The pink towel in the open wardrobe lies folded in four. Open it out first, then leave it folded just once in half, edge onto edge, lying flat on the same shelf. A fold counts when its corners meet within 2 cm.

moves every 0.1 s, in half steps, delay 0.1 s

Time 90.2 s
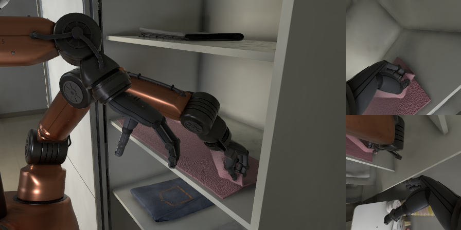C517 R494553359501600500598499480081t513490603i518589604m503590605r489590602e395518343 L546588402506600502417506445000t515463601i522450605m504449606r489453602e451536419

L496518494501498503500t501478488i494518492
L495526491500498504500
L495526491498500504500m501510495
L493518495t503482491i503517493m501508496r500503499
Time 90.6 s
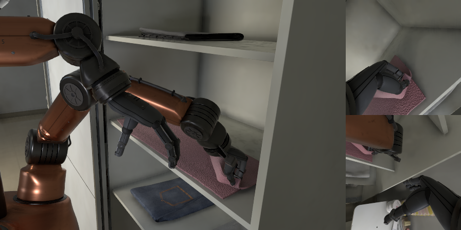C517 R494553359501600500598499480081t513490603i518589604m503590605r489590602e395518343 L545592401504600502417504444000t512462601i513449605m502450605r490455602e451537418

L493508495t502495498i504511497m501503498r500498500
L493500495t500510503i504499500m501496500r500493500
L493500495t499511503m501498500
L493500497t498519503i502491500m500491500r500487500
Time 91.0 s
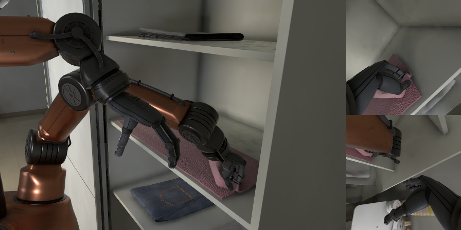C517 R494553359501600500598499480081t513490603i518589604m503590605r489590602e395518343 L544594400504600502417504445007t514467603i517448605m503448605r489450602e451537417

L493500497t499510501i501495500m500497500r500495500
L493498497t500512500i501489500m500488500r500490500
L493498497t500501500i500499500m500497500r500498500
L493500497t500509500i500490500m500489500r500489500
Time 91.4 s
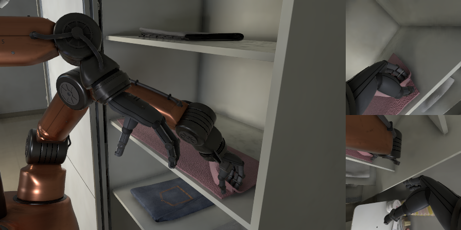C517 R494553359501600500598499480081t513490603i518589604m503590605r489590602e395518343 L542594399503600502417504445030t512482605i518439605m503439605r489440602e450537417

L495500496t500501500i500499500m500499500r500498500
L495484496t500507500i500493500m500494500r500493500
L496462498t500501500i500499500m500499500r500499500
L496448498t500505500i500495500m500495500r500495500
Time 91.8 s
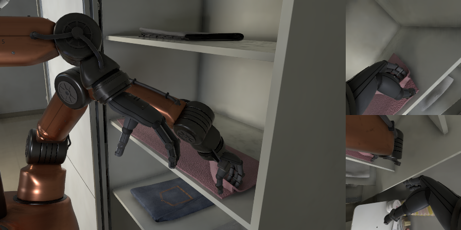C517 R494553359501600500598499480081t513490603i518589604m503590605r489590602e395518343 L541592398503600502417504445041t512487605i518434605m503434605r489433602e449536416

L498448499m500497500
L498464499
L500484500
L500496500
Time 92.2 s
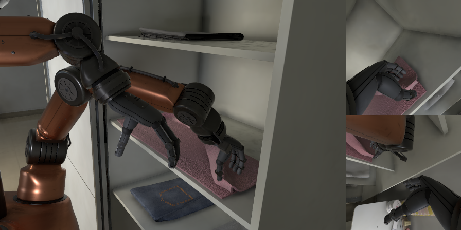C517 R494553359501600500598499480081t513490603i518589604m503590605r489590602e395518343 L541583398503600502417504445047t512490605i518431605m503430605r489430602e448535418

hold
L499500502
L501496529503502497500
L502494566506508492500
L500492590507512488500
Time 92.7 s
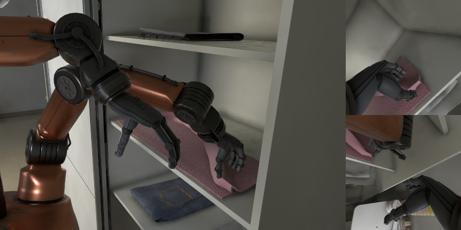C517 R494553359501600500598499480081t513490603i518589604m503590605r489590602e395518343 L541582402505600503416506446048t512491605i518430605m503430605r489430602e448534419

L500490596510512487500
L500492594510510487500
L500492594509510489500
L500492594509512489500
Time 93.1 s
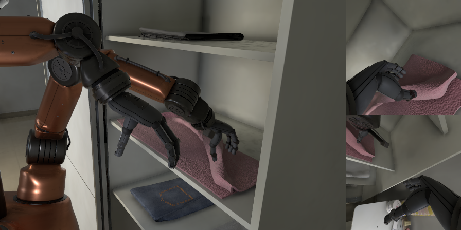C517 R494553359501600500598499480081t513490603i518589604m503590605r489590602e395518343 L541581422515598509413518454048t512491605i518430605m503430605r489430602e441525429

L502492597510512487500r500501500
L500494594507510488500
L502496595504508491500t500499500i500501500m500501500
L502500595503508493500t501495500i500503500r500501500
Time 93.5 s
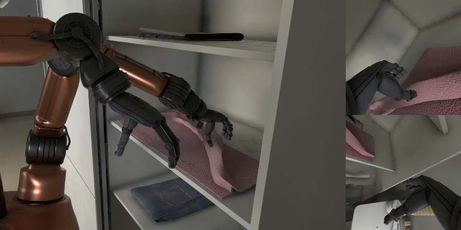C517 R494553359501600500598499480081t513490603i518589604m503590605r489590602e395518343 L542579443524596513411528463048t512491605i518430605m503430605r489430602e435521439

L503504597501508494500t501500500i500501500r500501500
L504506596501508494500t501495500i500503500m500502500r500502500
L504506596501506494500t500499500i500501500m500502500r500502500
L502506595498506495500t500496500i500503500
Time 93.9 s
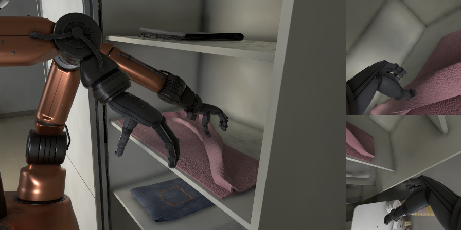C517 R494553360501600500598499480081t513490603i518589604m503590605r489590602e395518343 L543580463530595513411532468042t513487605i518433605m503432605r489432602e434519449

L502506597498508495500t499500500i500501500m500502500r500502500
L503506597498508495500
L505506594500506496500
L504504567500504496500
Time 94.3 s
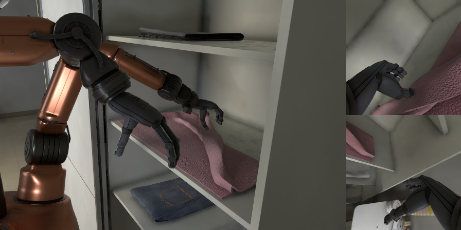C517 R494553360501600500598499480081t513490603i518589604m503590605r489590602e395518343 L544582484534594510411535472040t512486605i518434605m503434605r489434602e434520461

L501500529
hold
hold
L490500483502504496500t500499500i500501500m500502500r500501500
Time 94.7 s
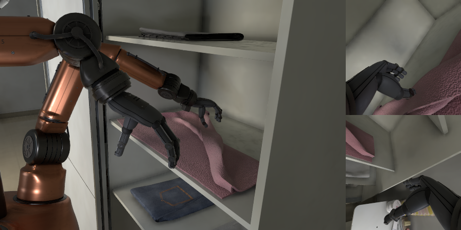C517 R494553359501600500598499480081t513490603i518589604m503590605r489590602e395518343 L544582490536593510411537474040t512487605i518434605m503434605r489434602e435521467

L480500465502506494500t501495499i500503500
L475496452501508492500t500499500i500501500m500501500
L472496449502510490500t500497500i500502500m500501500r500502500
L465496439504512486500t500501500m500501500
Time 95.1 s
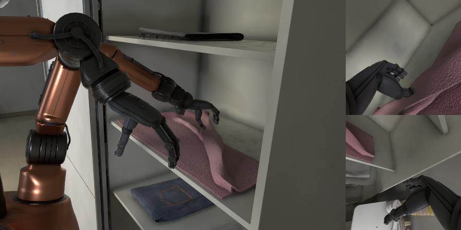C517 R494553359501600500598499480081t513490603i518589604m503590605r489590602e395518343 L540582482540591509411541479036t513484605i518436605m503436605r489435602e433519456

L459496428505512485500t500497500i500502500r500503500
L457496423505514485500t500492498i500505499m500503499
L461502430503514484500t500497500i500502500m500501500e475516408
L466512442503512484500t500501500m500502500e488524416
